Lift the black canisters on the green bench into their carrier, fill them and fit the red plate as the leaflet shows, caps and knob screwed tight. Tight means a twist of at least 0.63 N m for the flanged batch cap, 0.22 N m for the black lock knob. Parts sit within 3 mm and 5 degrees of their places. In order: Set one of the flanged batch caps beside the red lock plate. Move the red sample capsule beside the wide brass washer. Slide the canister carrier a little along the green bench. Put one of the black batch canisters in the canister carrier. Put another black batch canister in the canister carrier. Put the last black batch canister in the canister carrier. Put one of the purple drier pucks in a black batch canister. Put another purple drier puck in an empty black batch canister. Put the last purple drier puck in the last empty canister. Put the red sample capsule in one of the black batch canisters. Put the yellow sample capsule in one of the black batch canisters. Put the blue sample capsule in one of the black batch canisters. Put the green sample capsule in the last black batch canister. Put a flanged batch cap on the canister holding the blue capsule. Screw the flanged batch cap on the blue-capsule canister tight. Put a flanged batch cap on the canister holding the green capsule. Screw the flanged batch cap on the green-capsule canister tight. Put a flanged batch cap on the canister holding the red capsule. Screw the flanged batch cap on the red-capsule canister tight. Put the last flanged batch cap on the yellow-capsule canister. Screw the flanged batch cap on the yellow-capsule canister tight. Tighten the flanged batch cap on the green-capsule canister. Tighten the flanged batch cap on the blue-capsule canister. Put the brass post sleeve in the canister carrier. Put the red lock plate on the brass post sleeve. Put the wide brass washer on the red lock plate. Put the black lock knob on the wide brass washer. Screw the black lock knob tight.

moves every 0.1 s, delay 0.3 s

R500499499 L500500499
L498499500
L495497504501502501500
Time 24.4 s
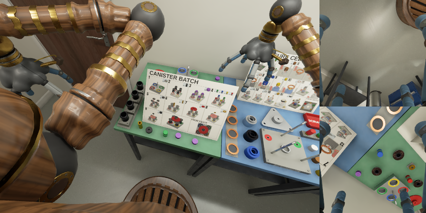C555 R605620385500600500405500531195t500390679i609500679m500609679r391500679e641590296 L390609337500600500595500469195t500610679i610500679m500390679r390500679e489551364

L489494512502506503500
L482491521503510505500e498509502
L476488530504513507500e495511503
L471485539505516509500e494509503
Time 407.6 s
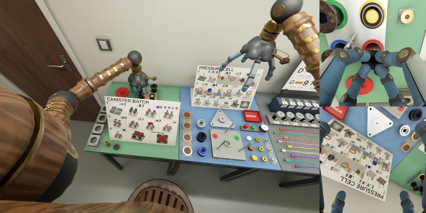C555 R605619385500600500405500531195t500390679i609500679m500609679r391500679e641589295 L464690416500600500574500433021t500520679i520500679m500480679r480500679e394626339

L500505498500453500500
L500505499500488500500
L501507498500528501500e495489507
L500507499501547501500i501500501m499498501e489481510
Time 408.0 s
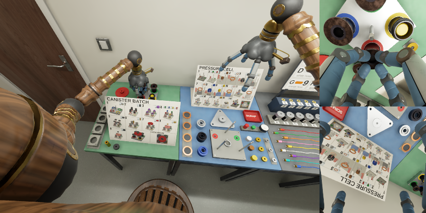C555 R605619385500600500405500531195t500390679i609500679m500609679r391500679e641589296 L464691416500600500600500504020t500520679i520500679m500481679r480500679e399634335

L500507499500551500500m500498501r499500501e490482510
L500507499499551500500t500502501r498500501e491482510
L500507499500551500500m501497501e492482509
L500507499500551500500t500503502i502501501r498499501e493482509
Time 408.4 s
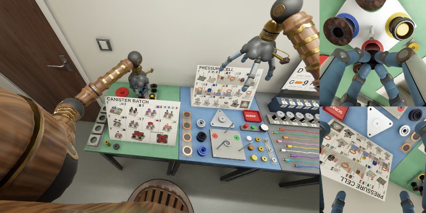C555 R605619385500600500405500531195t500390679i609500679m500609679r391500679e641589296 L464691417499600501594501466018t500519678i519500678m499481678r481500678e395628339

L500507499500551500500m502497501e494483509
L499507499500550500500i504501502e495483509
L499507500500550500500t500504502e496483508
L499507500500551500500t500504503m502497502r498497502e497484508
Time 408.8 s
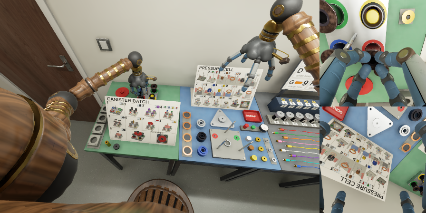C555 R605619385500600500405500531195t500390679i609500679m500609679r391500679e641589296 L465691417499600501544501410018t500519678i518499678m499481678r480501678e391620343

L499507499500551500500e497484508
L499507498500550500500t500505503i505502503e498486507
L498507498500549500500m502497502e499487507
L498505499500549500500t500506503i505503503e500486507
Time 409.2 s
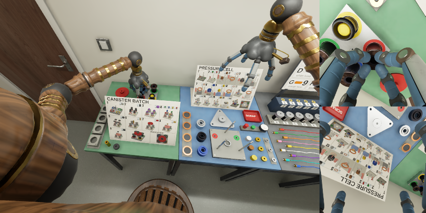C555 R605619385500600500405500531195t500390679i609500679m500609679r391500679e641589296 L465691417500600501470501405019t500518678i519499678m499480678r481501678e388611346

L498503499500548500500t500506503i505503502r496498502e501486508
L499499500496534507500t500512502i511505502m501490501r490499501
L502493499493515516500t500519500i518503500m501484500r484499500
L504491499495504515500t500517498i523502499m501477499r483501499
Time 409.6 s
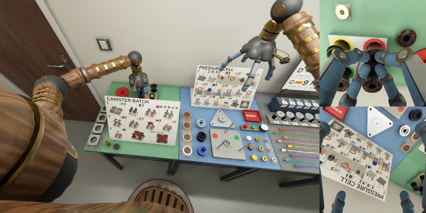C555 R605619385500600500405500531195t500390679i609500679m500609679r391500679e641589296 L465691417500600500413500450021t500520679i520498679m501479679r480499679e386604349

Lt500513498i516499498m499480499r484501499
L499502498500500502500t500506499i507498499m499491499r491502499
L499509498t500502500i501498500m499499500r495501500
L500512498
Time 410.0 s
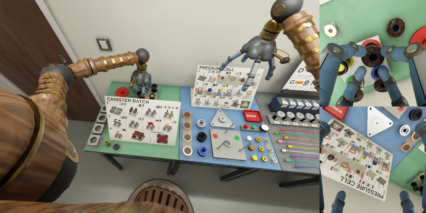C555 R605619385500600500405500531195t500390679i609500679m500609679r391500679e641589295 L465688416483598494406482470058t500539679i540502679m501461679r464499679e396598356

L500510499t500499500m499500500r500500501
L500506500t500495500i495500500m500504500r505500500
Lm500504500
Lt500495500i495500500r506500500
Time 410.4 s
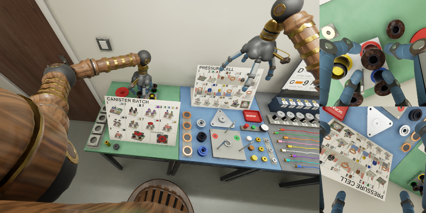C555 R605619385500600500405500531195t500390679i609500679m500609679r391500679e642589296 L465693416483598494406482470067t500543679i543500679m500457679r457500679e397600356

Lt500495500i495500500m500504500r505500500
Lt500495500i495500500m500504500r505500500
Lt500499500i495500500m500504500r506500500
Lt500501500i495500500m500504500r501500500
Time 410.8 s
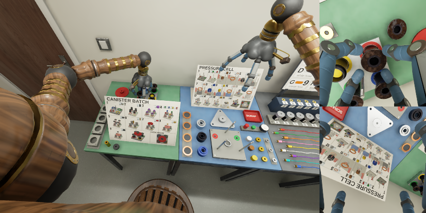C555 R605619385500600500405500531195t500390679i609500679m500609679r391500679e641589295 L465694416483598494406482470058t500538679i538500679m500460679r463500679e397600356

Li500500499m500504500
Li500500499m500504500r500500499
Lm500504500
Lm500504500
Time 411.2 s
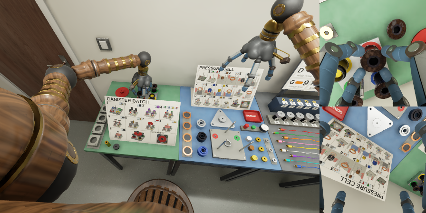C555 R605619385500600500405500531195t500390679i609500679m500609679r391500679e641589295 L465694416483598494406482470052t500537679i535500680m500466679r464500680e397600356

Lt500497499i498499499m500502499r504500499
Lt500488495i484499493m500515493r517500493
Lt500479490i472500486m500526485r529500485
Lt500477488i466500481m500533480r535500480
Li467499482m500529483
Lt500481490i468499483m500527485r533499482
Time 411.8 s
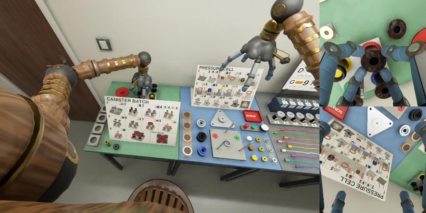C555 R605619385500600500405500531195t500390679i609500679m500609679r391500679e641589295 L465694416482598494406482470043t500532677i534500678m500470678r466500679e397600356

hold
hold
L499504498
L497508497
L495512496m499526485r532501482
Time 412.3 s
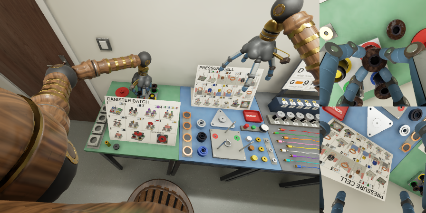C555 R605619385500600500405500531195t500390679i609500679m500609679r391500679e641589295 L464694416482598494406481470037t500531677i533501677m500474676r467501678e398600356

L493516496m500527484r533500482e501507498
L492520496e500507497
L491523496
L492523496
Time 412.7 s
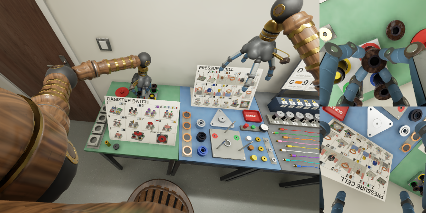C555 R605619385500600500405500531195t500390679i609500679m500609679r391500679e641589296 L463695417481598495407480470036t500529676i533499677m500473676r467499677e397600357

hold
L493523496499500498500
hold
L493522495500501497500
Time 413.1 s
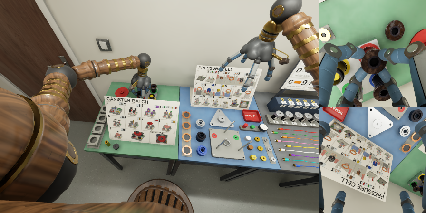C555 R605620386500600500405500531195t500390679i609500679m500609679r391500679e640590297 L462695418480598495407480470036t500529675i533497677m501473676r468497677e397600358

L492521496500508497500
L492521496499516497500
L493521497500519497500
L492520498500520496500
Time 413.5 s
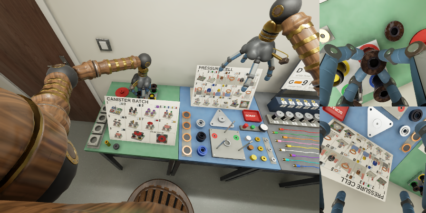C555 R605619386500600500405500531195t500390679i609500679m500609679r391500679e640590297 L462696418479598496406478475036t500528673i531495677m500472676r468496678e397600358

L492520498499520496500t500485495
L492520499499520496500e491503495
L493520500500521496500e490503494
L493520500499521496500e490504493
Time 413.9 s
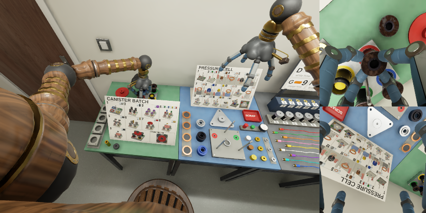C555 R605619386500600500405500531195t500390679i609500679m500609679r391500679e640589298 L462696417478598501403478503036t500527672i528492676m495472676r467497678e396598358

L493519501499521496500e491503494
L493519501499521496500
L493519501498517496500
L494519500498511496500
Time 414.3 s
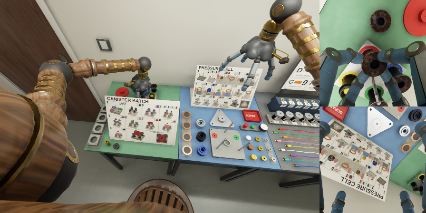C555 R605619386500600500405500531195t500390679i609500679m500609679r391500679e640589298 L462696418479597507407478530035t500526672i526489675m492472676r466499679e394595358

L494519501498509497500
L495519501498510497500
L495519501498510497500
L495519501498509496500
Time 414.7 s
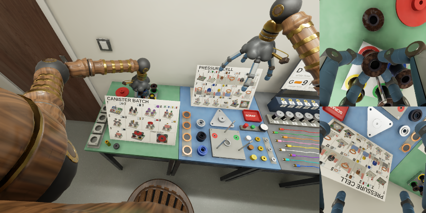C555 R605619386500600500405500531195t500390679i609500679m500609679r391500679e640589298 L462696418480598510413478544035t500526672i525488675m490472675r466501679e392593358

L495519501498509496500
L495519501498510497500
L495519501497510497500
L496519501497510497500
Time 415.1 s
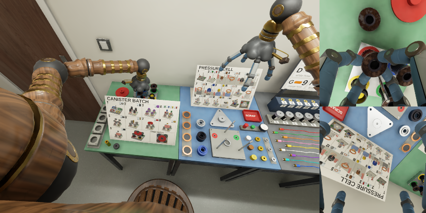C555 R605619386500600500405500531195t500390679i609500679m500609679r391500679e640589298 L462696418482598512418478552034t500525671i524486674m488472675r466502680e391593358

L496519501497510497500
L496519501497510496500i479515487
L496519501497510496500
L496519501497510497500
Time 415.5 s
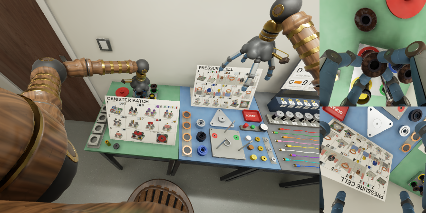C555 R605619386500600500405500531195t500390679i609500679m500609679r391500679e641589298 L462696418482597514424477561033t500525670i523484673m487472675r466504679e390592357

L496518501497510497500
L496518501497510497500e498506497
L497518501498511497500e498503498
L499501501500500500500e501501500
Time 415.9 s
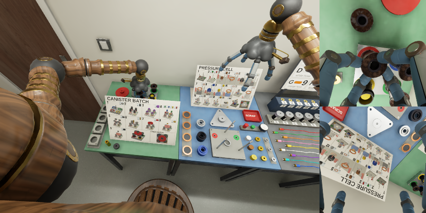C555 R605619386500600500405500531195t500390679i609500679m500609679r391500679e641589298 L462696419484598515429478567033t500524670i522483673m486472675r466505679e389591357

L499501500
hold
hold
hold
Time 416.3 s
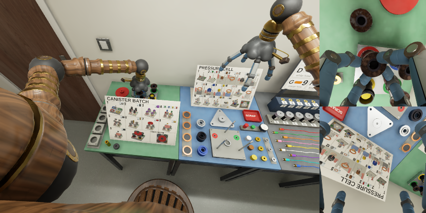C555 R605619385500600500405500531195t500390679i609500679m500609679r391500679e641589296 L462695417483597515428477566032t500523671i524483674m487472675r466504680e390590356

L501503499
L505503499498503497500t500491497i479517488m513528485r533495480
L504508500491503488500t500492498i481517489m513526487r531495482
L502512500485504480500t500493499i482513490m510524488r530496483
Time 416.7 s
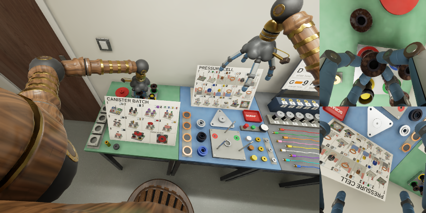C555 R605619385500600500405500531195t500390679i609500679m500609679r391500679e641589296 L462695417483597515429477566032t500523671i524483674m487472675r466505680e390590356

L502511499488504484500t500513508i504516503m512500501r504496498
L504510498t500513508i500513502m509501500r506497497
L505509498t500514509i501511502m507499500r504497498
L504508498498503495500t500514509i504507500m504496500r501497498
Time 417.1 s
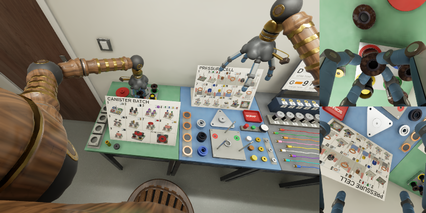C555 R606619385500600500405500531195t500390679i609500679m500609679r391500679e642589297 L463695418497600503427496568034t500523669i529486676m489469678r465503680e388593354

L504506498t500514509i508504500m504493500r497498498
L503504499t500515509i508504500r497498498
L502498499t500517509i505502500
L502491499t500520509m501498500r498498500e499496501
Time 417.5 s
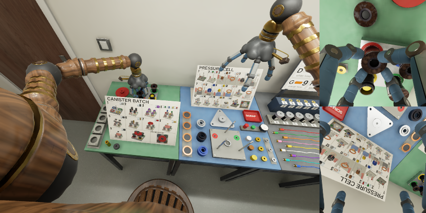C555 R605619386500600500405500531195t500390679i609500679m500609679r391500679e641589297 L463694418499600501428499569042t500527671i535498679m498465679r462501680e386593353

L501484499t500518507
L501478498t500502501r499497500
L500483497t500495498
Lt500493497r500499500
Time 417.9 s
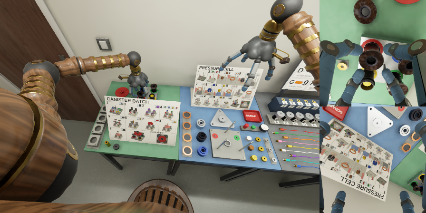C555 R605619385500600500405500531195t500390679i609500679m500609679r391500679e641589295 L464690416501600500428501570066t500546681i540500679m500460679r460501679e385590351

Lr501501500
hold
Lt500499500
hold
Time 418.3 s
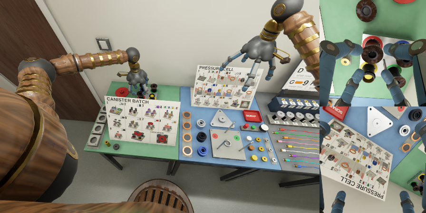C555 R605619385500600500405500531195t500390679i609500679m500609679r391500679e641589296 L463686417502600500429501570061t500541679i540500679m500460679r460499679e384589352

L501503498500489501500t500495500i495500500m500506500r505500500
L502510498500470502500t500490500i489500500m500511500r510500500e510512503
L502512498500458501500t500488500i489500500m500512500r511500500e510515502
L501506499500455501500t500488500i488500500m500513500r512500500e506514499
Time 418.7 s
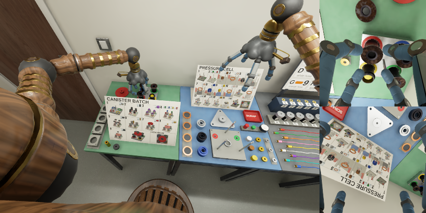C555 R605619385500600500405500531195t500390679i609500679m500609679r391500679e641589295 L464687416501600500424501565058t500539679i539500679m500461679r461500679e384590351

L501499499500456506500t500490500i489500500m500508500r511500500e514520502
L503495499499457514500t500494497i491500496m500510495r509500496e532523511
L504494499499465517500t500497497i492500495m500508495r507500495e540513518
L504496499499482511500t500506499i504500498m500497498r496500498
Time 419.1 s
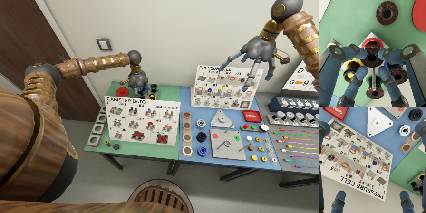C555 R605619385500600500405500531195t500390679i609500679m500609679r391500679e642589295 L464690416497600499400497504029t500524679i525500679m500475679r475500679e387597351

L502498499500495504500t500517502i518500503m500482503r482500503
Lt500520503i523500504m500476504r477500504
hold
hold
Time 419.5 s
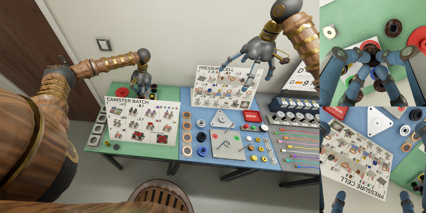C555 R605619385500600500405500531195t500390679i609500679m500609679r391500679e641589295 L464689416482598494406481471034t500528677i525500676m500475676r474500676e396600355

Lt500502500
hold
L501502499
L500508499
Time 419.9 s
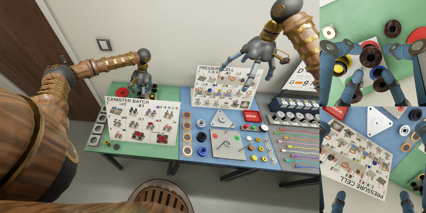C555 R605619385500600500405500531195t500390679i609500679m500609679r391500679e642589295 L464688416482598495406481471065t500542679i542500679m500457679r457500679e396600355

L500512499
L500511499
L500507498t500495500i495500500m500505500r505500500
L500503498t500494500m500506500
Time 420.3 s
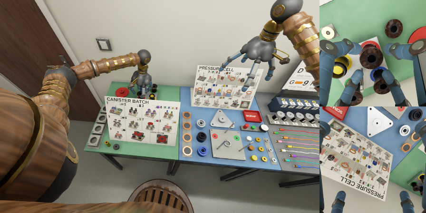C555 R605619385500600500405500531195t500390679i609500679m500609679r391500679e641589295 L464692416482598494406481471066t500542679i542500679m500457679r457500679e397602355

Lt500494500i494500500m500506500r505500500
Lt500494500i494500500m500506500r505500500
Lt500494500i494500500m500506500r505500500
Lt500494500i499500500m500506500r505500500
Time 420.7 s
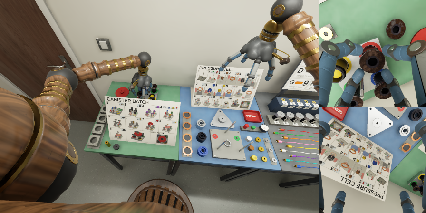C555 R605619385500600500405500531195t500390679i609500679m500609679r391500679e641589295 L464694416482598495406481471055t500537679i538500679m500462679r462500679e398603355

Lt500500499i500500499m500501499r505500500
Lt500492496i487500495m500512495r510500496
Lt500483492i473500488m500525488r522500489
Lt500475487i463500480m500535480r533500480
Lm500534480r534499480
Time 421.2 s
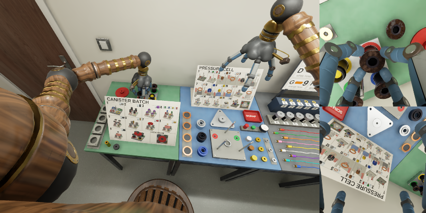C555 R605619385500600500405500531195t500390679i609500679m500609679r391500679e641589295 L464694416482598495406481471049t500534679i536500679m500465680r466500680e398603355

Lm500532481r533498481
Lm500531482
L501500499m500530482
L499504499
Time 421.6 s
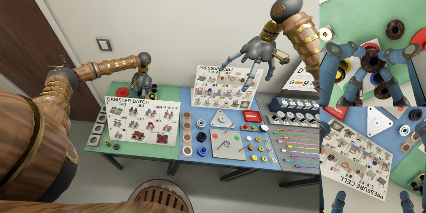C555 R605619385500600500405500531195t500390679i609500679m500609679r391500679e641589295 L464694416481598494406480471037t500527677i534502679m500471678r467502678e398603355

L497508498
L496512497
L495516497
L494520497
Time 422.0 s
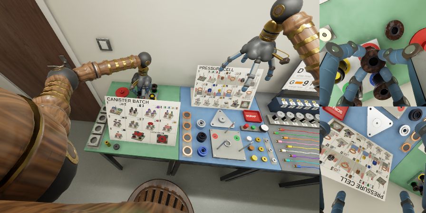C555 R605619385500600500405500531195t500390679i609500679m500609679r391500679e641589296 L463694417481598494406480471036t500527677i533502678m500471677r467502678e398603355

L493523496
L493523496
hold
L494523497
